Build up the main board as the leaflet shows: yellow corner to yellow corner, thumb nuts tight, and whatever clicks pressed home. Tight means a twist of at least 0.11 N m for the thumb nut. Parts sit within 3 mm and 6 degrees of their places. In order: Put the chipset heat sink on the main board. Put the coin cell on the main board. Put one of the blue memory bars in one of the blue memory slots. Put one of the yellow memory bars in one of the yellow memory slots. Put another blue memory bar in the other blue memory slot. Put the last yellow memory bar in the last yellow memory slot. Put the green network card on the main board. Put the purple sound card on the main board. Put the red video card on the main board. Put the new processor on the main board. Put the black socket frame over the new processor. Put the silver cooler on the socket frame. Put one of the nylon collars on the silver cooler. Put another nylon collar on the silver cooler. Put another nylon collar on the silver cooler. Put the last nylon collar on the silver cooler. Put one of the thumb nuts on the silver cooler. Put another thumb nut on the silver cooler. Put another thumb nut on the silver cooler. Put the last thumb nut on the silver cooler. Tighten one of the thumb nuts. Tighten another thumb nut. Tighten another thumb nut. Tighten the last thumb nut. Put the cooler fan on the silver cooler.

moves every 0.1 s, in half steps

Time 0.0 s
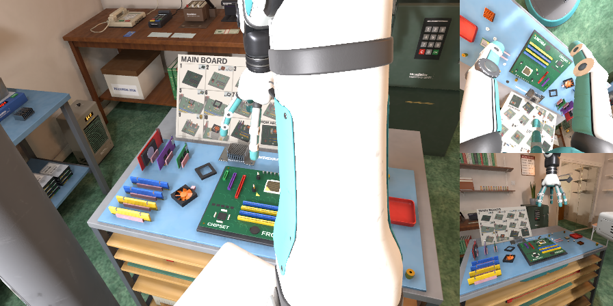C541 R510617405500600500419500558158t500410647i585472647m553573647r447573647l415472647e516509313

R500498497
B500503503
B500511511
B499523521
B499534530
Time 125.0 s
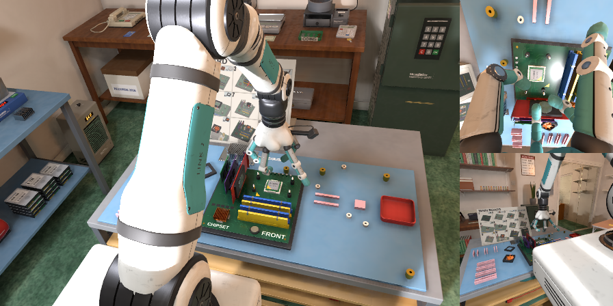C541 R517667428500600500408500461041t500472632i608465634m517523633r483523633l388464630e489536357

hold
Ri506498494
Rt500499500i502499498m500501500
Rt500492506i498501501m504506506r496506506l503501503
Rt500476515i490503508m515521515r485521515l512504510
Rt500456516i483506511m526535516r474536516l521507515
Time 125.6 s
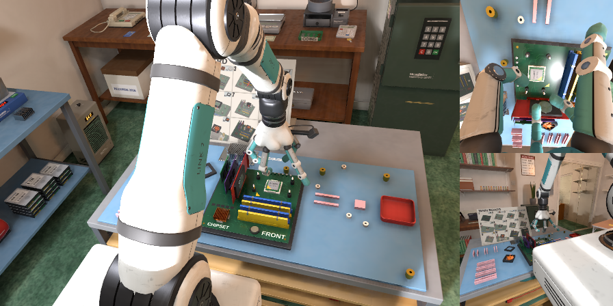C541 R517667428500600500408500461056t500463639i605466636m521529639r479529639l391464632e489536357

Rt500452509i481506510m531542508r469542508l523508514
Rt500463501i488504506m521529501r479529501l517506510
Rt500479497i493502502m513518497r487518497
Rl504501502
hold
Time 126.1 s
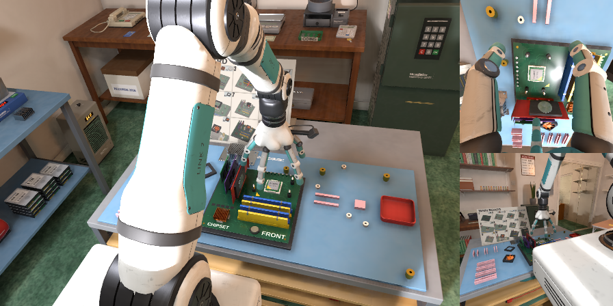C541 R517667428500600500408500461158t500411647i586472647m552572647r448572647l413472647e489536357

R500496497t500504499i498501500m500500499r500499499l503501500
R497484500500504500500t500508500i495502500m497496500r503496500l505501500
R491470504500510500500t500511500i492503500m495493500r505493500l508502500
R472464516500518500500t500510500i491503500m494492500r506492500l509503500
R450466526500528500500t500508499i490503499m494492499r506492499l510503499
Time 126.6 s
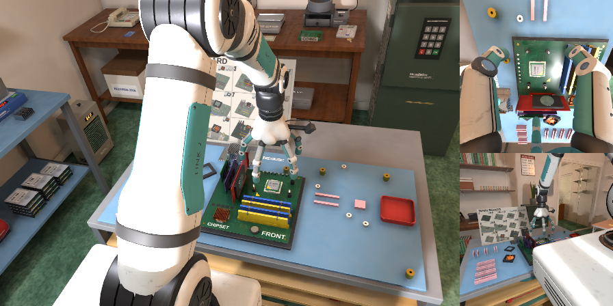C541 R514662430500600500405500468145t500422647i578475647m548566647r452566647l423475647e486534356

R430474536500540500500t500505499i490503499m494492499r506492499l509503499
R417484543500548500500t500504500i490503500m494492500r506492500l509503500
R411492545500554500500t500504500i490503500m494492500r506492500l510503500
R412498542500556500500t500506500i489503500m493491500r507491500l511504500
R413504541501558502500t500507500i489504500m493491500r507491500l511504500
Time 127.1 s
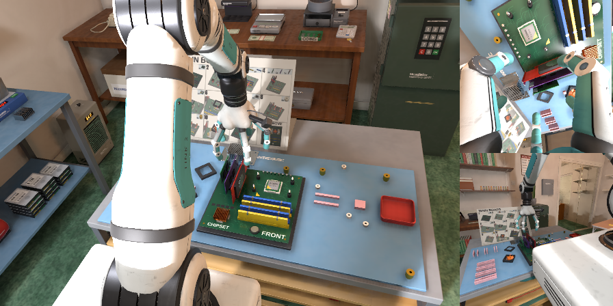C541 R492658442501600500401501513119t500430646i562480647m539554647r461553647l437479647e477536360

R417510538501560502500t500508500i489504500m493491500r507491500l510504500
R421520538501560502500t500508500i489504500m494491500r507491500l510503500
R425532537501560502500t500508500i489504500m493490500r507490500l511503500
R433548534501558502500t500508500i489503500m493490500r507490500l511503500
R441560528500554500500t500509500i495501500m497496500r503496500l505502500
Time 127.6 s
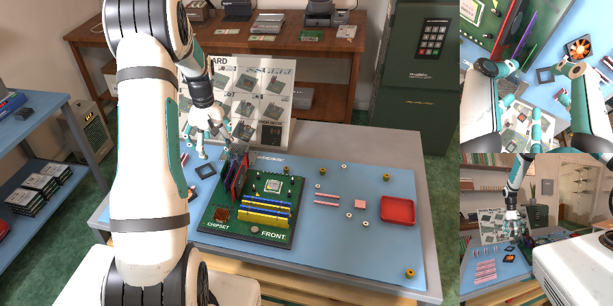C541 R470666453500600500423500564088t500442646i547485647m529540647r471540647l453484647e469544370

R458568521500548500500t500510500i495501500m497496500r503496500l505502500
R472572513501540502500t500511500m498497500l504501500
R485564506501530502500t500502500i495502499m497495499r503495499l505502499
R493552500501520502500t500509498i484505495m490486495r510486495l517506495
R497538500503512500500t500502500i500501500m500499500r500499500l501500500
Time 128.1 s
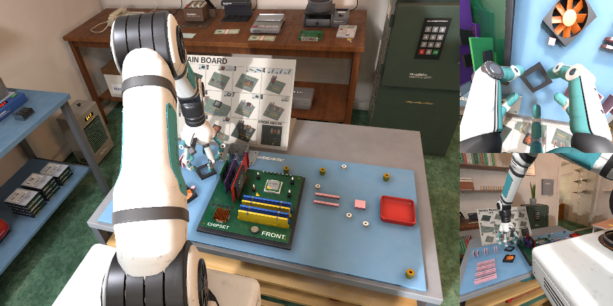C541 R463684456500600499449501586069t500453646i538488645m524533646r476533646l461488646e465555379

R499526498503506500500t500504500i497501500m498498500r502497500l503501500
R502512499t500500501i508497502m505507502r495507502l492497502
R502502499500500500500i505498501
hold
hold
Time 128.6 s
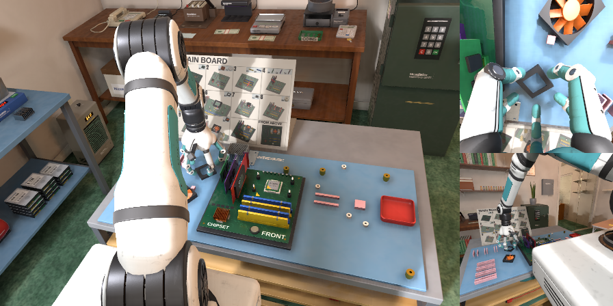C541 R462688457500600500452500588070t500457646i541487646m525535646r475535646l459487646e465557381

R501504494
R501510492
R503514493
R502512499
R502510499
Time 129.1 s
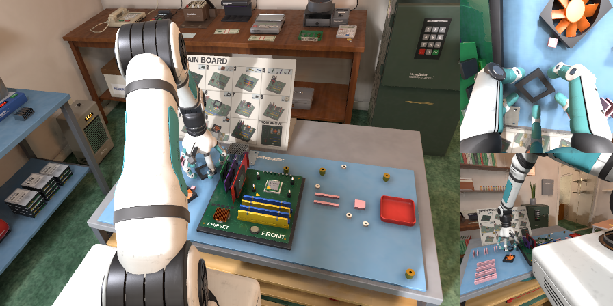C541 R462691456500600500452500588071t500457646i541486646m526535646r474535646l459486646e465559382

R500508497
hold
hold
Rt500502500i498501500m498498500r501498500l502501500
Rt500503499i496502499m497496499r503496499l504502499
Rt500506498i491503498m495493498r505493498l509503498
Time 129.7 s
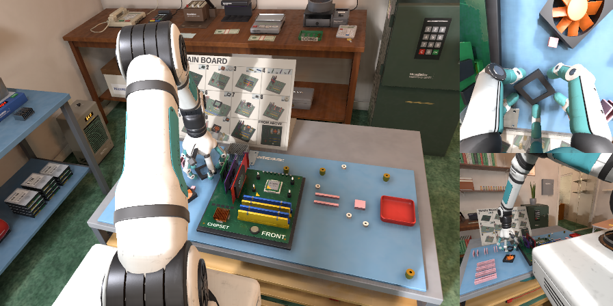C541 R462692456500600500452500588066t500459646i539487646m524533646r476533646l460487646e465559382

Rt500506499i491503498m495493498r505493498l509503498
Ri494502499r503496499l506502499
Rt500504499i496501499r503497499l504501499
Rt500504499
hold
Rm498497499r501496499
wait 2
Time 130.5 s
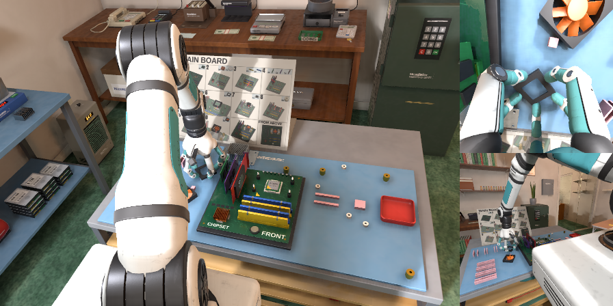C541 R462692456500600500452500588058t500462645i534489645m521530645r479530645l466489645e465559382

R503482498500502500500
R505462496
R508440494500506500500
R511424492500512500500
R522418486500518500500
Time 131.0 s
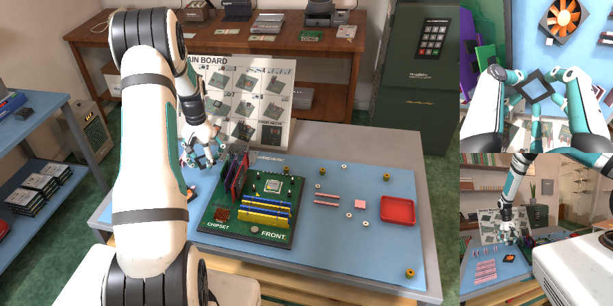C541 R464679455500600500458500591058t500462645i534489645m521530645r479529645l466489645e466552377

R533422481500520500500
R548432475500522500500
R559442469500524500500
R567456466498526501500
R572468463498528501500
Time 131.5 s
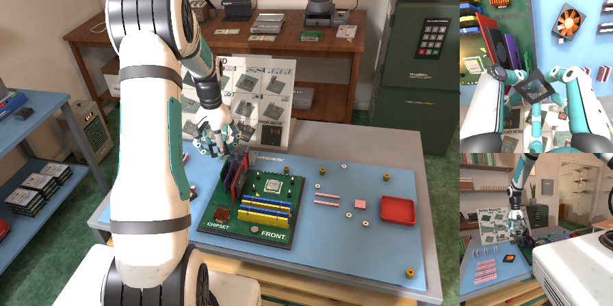C541 R479663448499600500480500598058t500462645i534489645m521530645r479529645l466489645e472541366

R576480462500528500500
R576490462499528498500
R577500459499528498500
R577510456500528500500
R575518458500528500500
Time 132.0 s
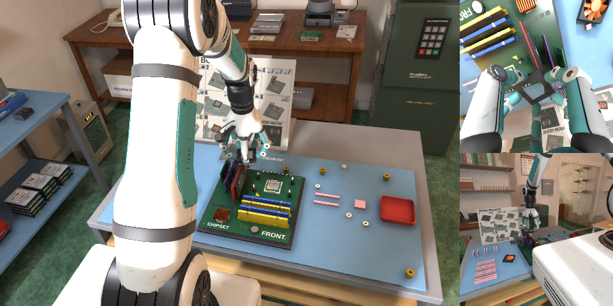C541 R500663437499600500507500600058t500462645i534489645m521530645r479529645l466489645e480536360

R573526461499526498500
R567540466499524498500
R558552470500522500500m499496500r501497500
R541562478500518500500
R524562485502512499500
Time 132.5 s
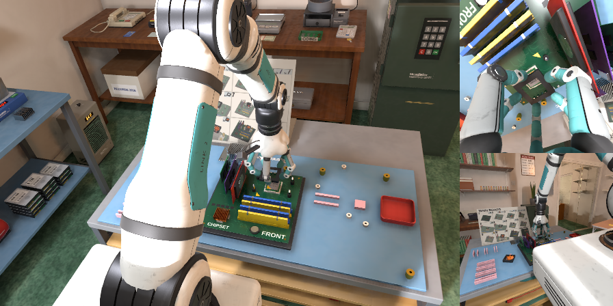C541 R515677429499600499527501596058t500462646i534489645m521529646r479529645l466489645e489540362

R511548492502508499500
R504532495
R500516497500502500500
hold
hold
hold
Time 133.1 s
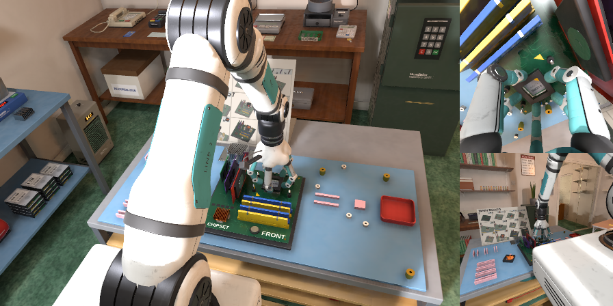C541 R515683429499600500530501595058t500462646i534489645m521529646r479529645l466489645e491544366

R503502498
R503506498502500499500
R503508498
R502508496
R502508499i498500500r500496499
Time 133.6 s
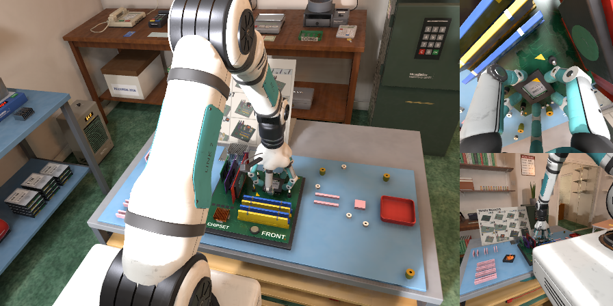C541 R516685429500600500530500596058t500462646i533489645m521529646r479529645l466489645e492545367

R500506497
R500508497
R500508497t500506498i496501499m497495498r502496499l504501499
Rt500506499i495501499r501497500l503501500
hold
hold
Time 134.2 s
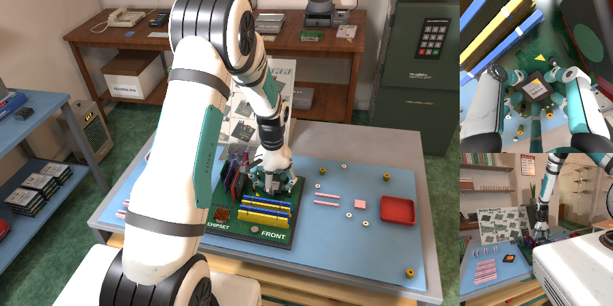C541 R516686429500600500530499595056t500462646i533489645m521529645r479528645l468490644e492546367

R500506497499502496500r501497500
R499508498499502491500
R499508498498500494500
R500506497499500498500
Rm499495498l503500499
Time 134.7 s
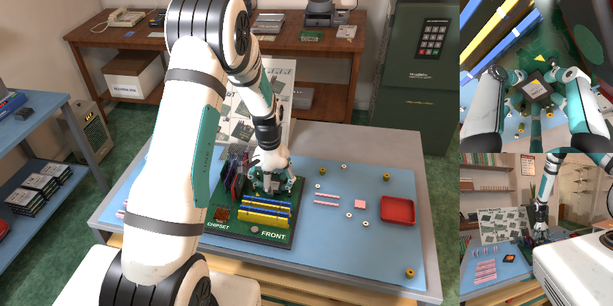C541 R516687429505600499530499595056t500462646i533489645m521529645r479528645l467490645e490546368

hold
Rt500505499i497501500m499496500r501498500l502500500
R502502496t500502500i499500500m500499500r500499500l501500500
R502498496t500499500i501500500m500501500r500501500l499500500
Rr499501500
R500498497t500499500i501500500m500501500l499500500
Rt500499500m501501500r498501500l498499500
Rt500497500i502499500m502502500r498502500l497499500
